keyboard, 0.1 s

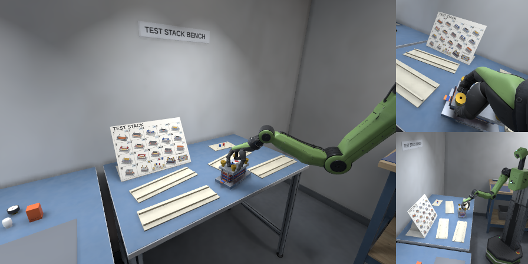R 180 447 787, -25 95 -20, -65 0 76, 35, tips 12 21 124, 26 71 126, 9 72 125, -11 42 59. Base. Camera 559, 0 32 95, 100 -1 0

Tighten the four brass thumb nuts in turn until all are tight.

> z2 middle -1 0 0 ring 1 0 2
